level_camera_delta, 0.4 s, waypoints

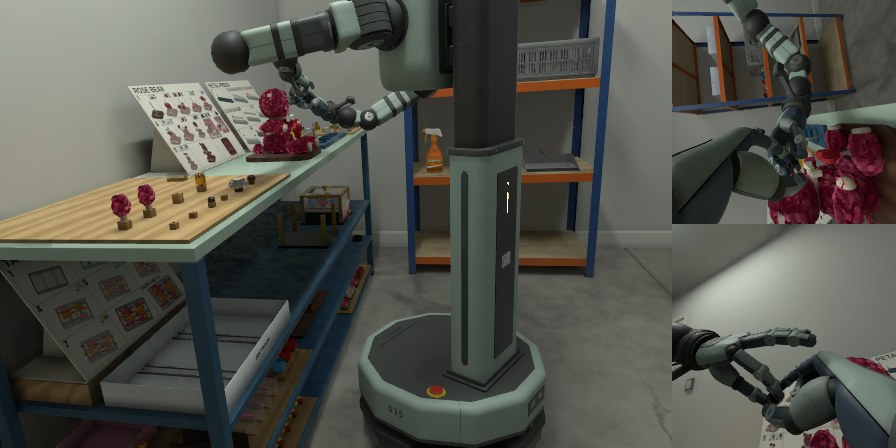R -125 60 1577, -57 3 -82, -61 -68 40, 10, tips 13 23 104, 13 54 105, 5 37 61, -8 34 55. L -135 53 1566, -42 71 57, -67 18 -72, 51, tips 17 -27 105, 18 -56 106, 4 -127 87, -15 -120 83. Base. Camera 1026, -2 28 96, 100 7 0

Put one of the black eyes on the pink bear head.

R499501499500500500502t500499501i500503500m500500501r500500501 L500500500500500500497t500498499i500502500m500500500r500501501 B500500500
